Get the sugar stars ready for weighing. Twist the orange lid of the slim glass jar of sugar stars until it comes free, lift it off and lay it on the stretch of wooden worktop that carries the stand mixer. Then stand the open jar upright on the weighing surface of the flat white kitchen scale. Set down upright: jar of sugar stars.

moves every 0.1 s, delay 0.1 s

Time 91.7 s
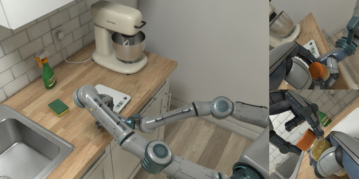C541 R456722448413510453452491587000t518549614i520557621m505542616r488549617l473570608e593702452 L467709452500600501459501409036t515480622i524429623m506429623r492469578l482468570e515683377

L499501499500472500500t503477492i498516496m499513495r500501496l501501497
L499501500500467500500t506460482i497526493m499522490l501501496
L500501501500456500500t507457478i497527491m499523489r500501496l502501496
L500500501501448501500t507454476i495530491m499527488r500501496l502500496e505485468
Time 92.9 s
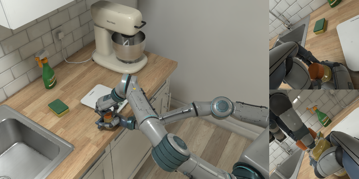C541 R457722448413509452452491587000t518549614i520557621m505542616r488549617l473570608e593702452 L467708451501600501600499500031t511479621i525433623m506433623r492472567l483470557e525660369

L499501502498455501500t506496500i499505499m500503499r500499498l500500502
L500500503498464501500t505487498i499508498m500506498r500499501l500500505
L500500503499468501500t506475494i498514497m500511496
L500500503499478501500t507463486i497520494m499518492l501500502
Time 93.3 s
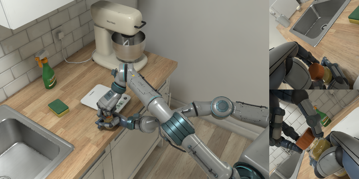C541 R457722448413509452452492587000t518549614i520557621m505542616r488549617l473570608e593702452 L466708451501600501577499564032t514481621i524433623m506433623r492471565l483469558e533663393

Ri500479491l502499500 L500500503499491501500t508461484i496522493m499520491r499500497l501500499
R501505499500500501500 Lt508462485i496524493m500521491
Lt508468489i497521495m501518493r500500496l501500498
L499501501500500500500t507475492i497517496m500514494r500500497
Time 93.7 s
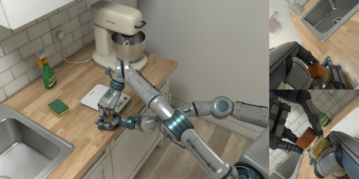C541 R457722448412510453452492587000t518550614i520557621m505542616r488549617l473570608e593701452 L467708451500600501562500578030t514479621i524433623m506434623r492471565l483469558e535670401

Lt507475492i496516496
Lm499513495
Li498514496m500512495
hold
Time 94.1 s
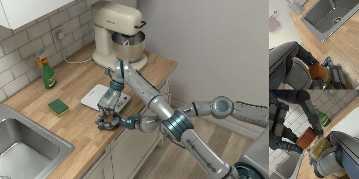C541 R457722448413509452452492587000t519550614i520557621m505542616r488549617l473570608e593702452 L466708451500600501562499578031t514481622i524435623m506435623r492471564l483469557e534670401

L500501502499502500500t504486498i499507499m500506498r500500499l500500501
L500501503499506500500t499500500i499500500m499500500r500500501l500500501
L499501503499516500500t500502500i499498500m500498500r499500500l501500500
L499501502499529500500t500504500i499496500m500496500r500500499l501500500
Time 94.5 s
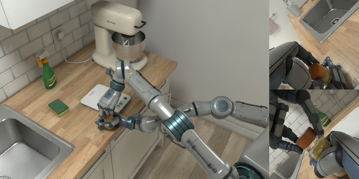C541 R457722448413510453452492587000t518550614i520557621m505542616r488549617l473570608e593701452 L466708451500600501567499574033t513482622i524433623m505434623r493471564l483470557e534669399

L500501501500539500500t501509499i500486499m500487499r500500503l500500502e491471452
L501500501500545500500t501512500i500480498m500480499l500499508
R500504500 L500500502500549500500t501505500i500486499m500486499r499499509l500500506e481492442
L500500502501550500500t500499501i500495500m501495500l500500506
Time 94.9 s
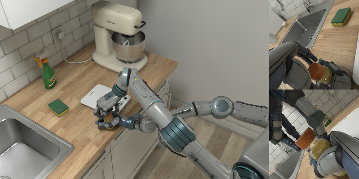C541 R457722448413510453452491587000t518550614i520557621m505542616r488549617l473570608e593701452 L467708451500600499597500523060t515492621i524416623m506417623r492471568l482469561e531658381

L500500501501552500500i500501500r499499505l500499507
L500500500501552500500t500498500i500502500r500499503e477525454
L499500501501551500500r500499503l500498505
L498501500500550499500r500499503l500499502
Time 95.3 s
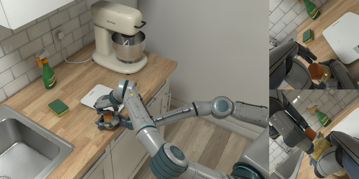C541 R457722448412510453452491587000t518550614i520557621m505542616r488549617l473570608e593701452 L467708452500600500586500448059t515490622i524416623m507416623r492470576l482469568e521663359

L498501500500548499500l500499502
L497502499501530500500
hold
hold
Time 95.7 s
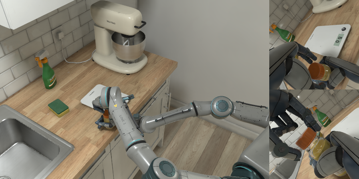C541 R457722448412510453452491587000t518550614i520557621m505542616r488549617l473570608e593701452 L467708451499600500546501411058t515489622i524416623m507416623r492469578l482468570e516673353

Rt504524483i499480492 L499501501500500499500
L499501501
hold
Ri495483493 Lt500495500i500508500m500506500
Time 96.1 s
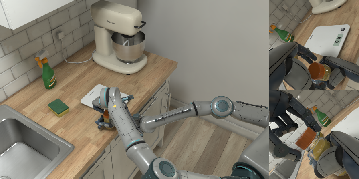C541 R457722448412510453452491587000t519550614i525556621m505542616r488549617l473570608e593701452 L467708452500600500546500411058t515489622i524416623m507416623r492469578l482468570e515673353

L499500501500502500500t500489500i500514500m500512500
L499500501500505500500t500489500i500513500m500512500
Ri499479492 L499501500500506500500i500505500m500511500
L499501500500502500500t500499500i500504500m500505500e498504500
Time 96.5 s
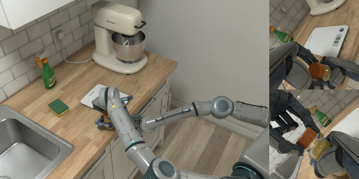C541 R457722448412510453452491587000t518550614i520558622m505542616r488549617l473570608e593701452 L467708452500600501541501409036t515480622i524429623m507429623r492469578l482468570e515674353

L499501500499482499500t500499499m500503499r500500499e503494499
L499501501499460499500t502477492i498514497m499512495r500501496l501501498
L500500501500450500500t505460482i497523493m499520490l501501496e515471511
Rt504523485i498477491l503499500 L499500501500449501500t507456478i497525492m499522490r500501496l502501496
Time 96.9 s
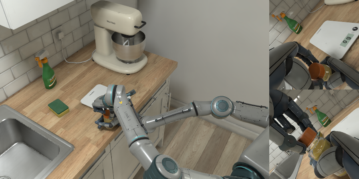C541 R457722448412510453452491587000t519550613i522558622m505542616r488549617l473570608e593701452 L467708451501600500578499437031t514478621i524431623m506433622r492469576l482469568e519667355

L499499501499448501500t508454476i496529491m499526489r500501496l502500496e521471535
L499499501499448501500t508454475i496530490m498526488r500501496l502500496
Ri500476490 L498500501499448501500t508455476r500501496l501501496
L497500500499449501500t506461482i504527492m502522490r500501496l501501496e521498558
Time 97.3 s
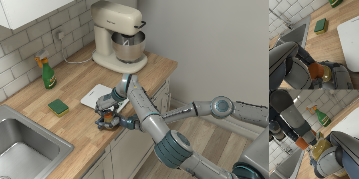C541 R457722448413510453452491587000t519550613i520558622m505542616r488549617l473570608e593702452 L467708451501600500600499510030t514478621i515432623m505434623r492471572l484469562e528657373

L497500501499451501500t504467487i506522494m501517492r500501496l500501496
Ri498479492 L499501502499455501500t503475492i504516496m499512495r500501496
L500500503499469501500t505483496i501509498m498508497r500501496l500500498
L500498503499487500500t507488498i500505499m499506498r500500496l500499498
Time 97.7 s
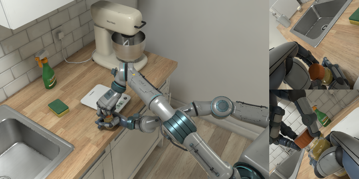C541 R457722448413510453452492587000t519550613i524558622m505542616r488549617l473570608e593701452 L466707451500600501577500564031t510480621i523434623m506434623r492472568l483470559e534661391

L499497502t507490498m500505498
Rt502522486r500501500 Lt507483497i499508499m499507498l500499500
L500500502500500500500t507473492i498513497m499512495r500499498l501500502
Ri495477490r500499500 Lt508461484i497520494m499519491
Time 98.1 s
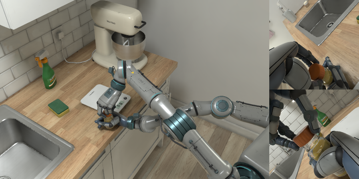C541 R457722448413510453452492587000t520550613i525559622m505542616r488549617l474570608e593701452 L466706451500600500573500569032t513480621i524433623m506433623r492472565l483469557e535665397

Lt508463485l501500501
L499503502t507468488i497518495m500516493r499500498
L500506502t505470489m501515494
Rr500500499l504499500 Lt504472491i498517496m501514495
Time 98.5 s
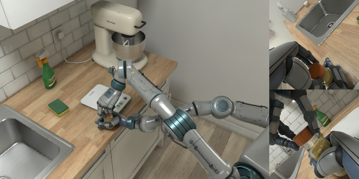C541 R457722448413510453452492587000t519551613i522557621m505542616r488549618l473570608e593701452 L466706451499600500573500569030t515479622i523433623m505434623r492471565l483469557e535665397

L500503502t504476492i499515496m500512495
Rt503521487r500498499 Lt503479494i499513497m500511496l501500500
Lt503483496i498511498m500509497r500500498
Lt502485496i498510498m500508497l501500500
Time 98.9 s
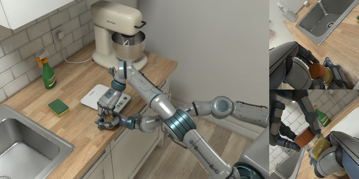C541 R457722448413510453452492587000t518551613i522557621m505542616r488548617l474570608e593701452 L467707451499600500572500569031t515479622i524432623m506434623r492471565l483469557e535664396

L499503502500503499500t501493499i499505499m500504499r500500499l500500501
L499503502500507499500t501500500i501500500m500499500r500500501
L499503501500521499500t500502500i501497500m500497500e493485474
L499503501500537499500t501504500i500495500m500496500
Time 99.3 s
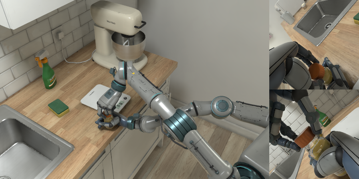C541 R457722448413510453452491587000t518551613i522557621m505542616r488548617l474570608e593701452 L466707451500600500578500562034t514481622i525432623m506432623r492471565l483469557e535663395

L500501501500545500500t501511500i499485500m500485500r500500503l500500502e484484445
R500504499 L500501501500547500500t500512500i499486500m500485500l500499505
L500501501501548500500t500505500r499498506l500501507
L500501501501547500500t500499500r499498506l500499508e478516451
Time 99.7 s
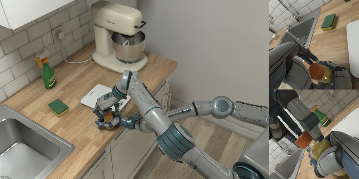C541 R457722448412510453452491587000t518551613i522557621m505542616r488549617l474570608e593701452 L467708452500600499600500490060t515492622i524416623m506416623r492471570l483469562e526658368

L499500500501533500500m501500500r499498505l500500504
L498501500501514500500r500499503l500499502
Lr500499503l500499502
hold
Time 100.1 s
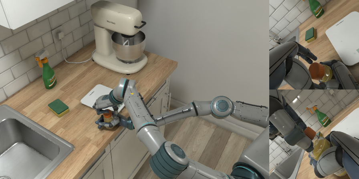C541 R457722448412510453452491587000t518551613i522557621m505542616r488548617l474570608e593701452 L467708452499600500592501461058t515489622i524416623m507416623r491469576l482469566e522662360

Lr500500502l500499505
hold
L499501499499501500500t500492500i500505500m500509500
L498501498499503500500t500489500i500509500m500512500
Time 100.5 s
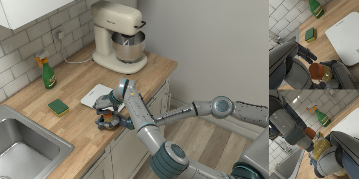C541 R457722448412510453452491587000t518551613i522557621m505542616r488548617l474570608e593701452 L467708452499600500592501461057t515489622i524416623m507417623r491469578l482468570e522662360

L498501498500505499500t500490500i500509500m500513500
L498501499500505499500t500494500i500507500m500506500
L499500500500499500500t500506500i500507500
L499500501500479500500t500493497i499510498m499506497r500500498l501500499
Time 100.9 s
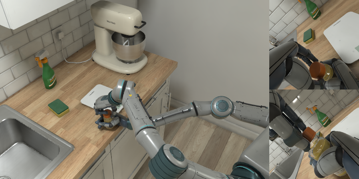C541 R457722448412510453452491587000t518551613i522557621m505542616r488548617l474570608e593701452 L466708451500600500591500458037t516480622i524427623m507430623r491469578l482468570e521663358

L500500501500460500500t502471489i498521495m499518493r500501496l501501497e517482535
L500499501500452500500t505455478i497528491m499526488l501501496
L499499501500452500500t508456478i496527491r500501496l502501496
L499499500499451500500t513455476i494529490m501524488r500501496l502500496e519505558
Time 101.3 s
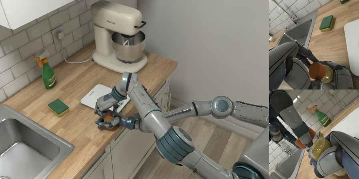C541 R457722448413510452452491587000t518551613i522557621m505542616r488548617l474570608e593701452 L466708451501600501599499512025t507476620i526433622m501438621r492470575l483469567e527657370

L499498500499457500500t518457477m506520490r500501496l501500496
Rt504521487i498478491l502498500 L500496501499475501500t522462482i493523492m504519491r500501496l501501496
L500495501t521469487i488518494m501515494r500501496l500501496
Lt520476492i488516495m501510497r500501496l501500496
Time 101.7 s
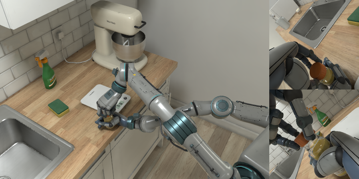C541 R457722448413510453452492587000t519552613i521559622m505542616r488548617l473569608e593701452 L466706450500600500582500558024t508476620i531436622m507438621r492471571l484470561e534660390

Rt504519488i498475490l503500500 Lt514484495i491514496m498504499r500501496
L498500502t507489498i495510498m500498501r500501496l500500498
Lt502492498i497508498m501494502r500500496l500500498
Lt501489498i499508499m501496502l500499500
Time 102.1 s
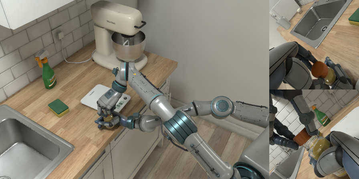C541 R457722449413510452452493587000t520551613i523559622m505542616r488548617l473569608e593701452 L467706450500600500582500558028t517480622i523433623m505440621r492472566l483470557e534660390

L498501499t503479494i499513497m501501500l500499502
L498498497t506464486i498521494m500513494r500499499l500500503
L496489498500501499500t508454477i497528490m499520490
L492482500500506499500m499517491r500499498l501500501
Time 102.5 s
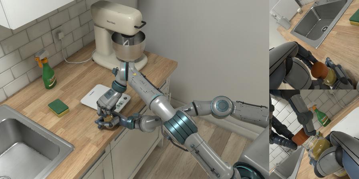C541 R457722448413511453452492587000t519551613i523559622m505542616r488548617l474569608e593701452 L466704449500600500582500557026t514478621i526434623m507440621r492471566l483469558e534660390

L485483503500518500500i494529490m498517492l501500499
L479488503500527500500t509465485i489526492m498509496r500500497l501500498e488500480
L475495503500531500500t508473490i492523494m498505498r499501497l500500498e484503477
L474500504500532500500t502482495i499517497m499499501e484506478
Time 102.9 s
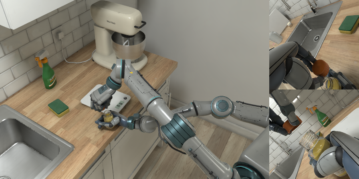C541 R457722448413510453452491587000t519551613i523558622m505542616r488548617l474569608e593701452 L460698450500600500595500532023t520476621i522431624m507444620r493471564l483469556e532660386

L473502505501533501500t499485496i499515497m500496502e483510480
L472503504501533501500t498489498i499514498m500494503l501500501
L473504504501532500500t499491498i499511498m500494502
L474507504501533500500t501493498i499509498r500499500l501500502
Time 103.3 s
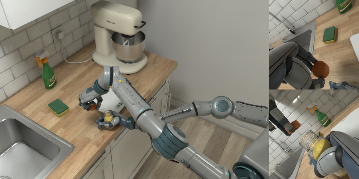C541 R457722448412510453452491587000t519551613i523558622m505542616r488548617l474569608e593701452 L448698452500600499599500484028t516479622i524433623m506440623r492472563l483469556e525664379

L478513504501532501500i499507499m500503499r500499501l501500503
L482519503501532501500t503486497i499509498m500506498l501500504
L488523502501533500500t503478494i498512497m500509496r500499501
Rt503520488l504500500 L494526500500532500500t504468489i497519495m499511494
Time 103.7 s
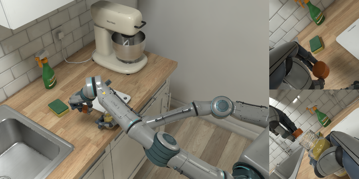C541 R457722448412510453452491587000t519551613i523558622m505542616r488548617l474569608e593701452 L440704453500600500580499440027t516479622i524433623m506442622r492471565l483469558e519673378

L497527500500531501500t504468489i497521495m499510495r500500498l501500500
L498529501501528500500t503470489i498522494
L498534500501517500500t503473491i498522495m500507498r499500497l501500499
L499536500t502478493i498518496m501502500
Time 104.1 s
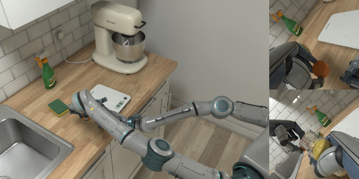C541 R457722448412510453452491587000t519551613i523558622m505542616r488548617l474570608e593701452 L439717453500600500548500412023t516477622i524432624m505445620r492471565l483470558e516683380

L499531499t502484496i497514497m501499501l500499499
L499524500t502490497i498511498m501496501r500500498
L500517502t502494499i498508499m500495502r500500499l501500501
Rt503519489i497475489 L500511501t502494499r500500501l501500504e497507496
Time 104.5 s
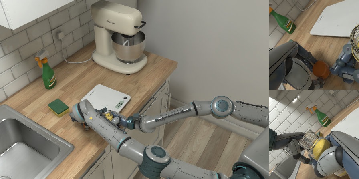C541 R457722448412510453452491587000t519551613i523558622m505542616r488548617l474570608e593701452 L439729453500600500546501411026t515479622i524433623m506442622r492471564l482469557e513687375

L500506500i499507499m500499500r500500503l501500505
Lr499500503l501500505
Lr499500502
Lt503488497i499509498m500503499
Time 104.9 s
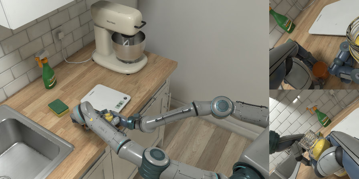C541 R457722448413510453452491587000t518550614i521558622m505542616r488548617l474570608e593701452 L439730453500600501546501411027t515479622i524434623m506441622r492471568l483469561e513688374

Rt504520488i499477490l503500500 Lt502491498i499506499m500502499r500500499l501500500
L498503501t500498500i500502500m500499500l500500499
L498498501t500502500i500499500m500497500r500500499
L498488500t500504500i500497500m500495501
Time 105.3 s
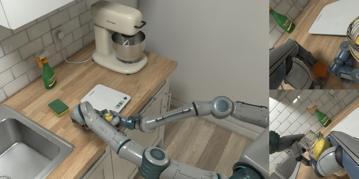C541 R457722448413510453452491587000t518551614i521558622m505542616r488548617l474570608e593702453 L439730453500600500546500411028t515480622i525432624m506441622r492471568l482470561e513689374

L500475499t500507500i499491500m500490501r500500501l500500501
L503464499502497500500t500513500i499483499m500479501r500499503l501500504
L505459498503495499500t500507500i499487499r500500505l501500505
L507454496504493499500t500501500i500493499m500488500r500500505l501500505
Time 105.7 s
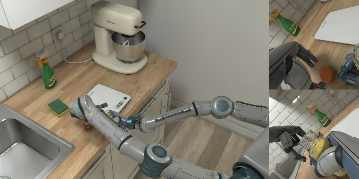C541 R457722448412510453452491587000t518551614i521558622m505542616r488548617l474570608e593701452 L440718453500600502549502413053t515490622i524420624m506424623r492470571l482470563e514685375

L511456495505492499500i500499500r500500504l500500504
L521463495505492499500t500498500r499499503
L530473497505492499500i500501500l500499502e503483461
L539488499504493499500r500499502l500499502e502490460
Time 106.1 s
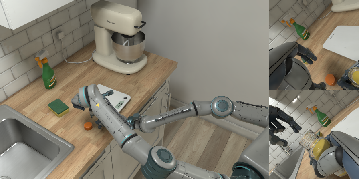C541 R457722448412510453452491587000t518551614i521558622m505542616r488548617l474570608e593701452 L448700451500600510559508419057t515488622i524416623m506417623r491470576l482470567e515675365

Rt505520488l502499500 L541501501503495499500
L537513503r500499501l500499502
L528520503l500498502
L514521502l500499501
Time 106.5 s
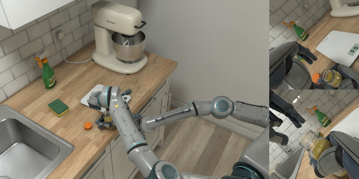C541 R457722448412510453452491587000t519551614i521558622m505542616r488548617l473570608e593701452 L464701451500599514564511424056t515488622i524417623m506417623r491469578l482469569e516672350

L505519501l500499501
L500515501500500499500
L499511501
L499507500
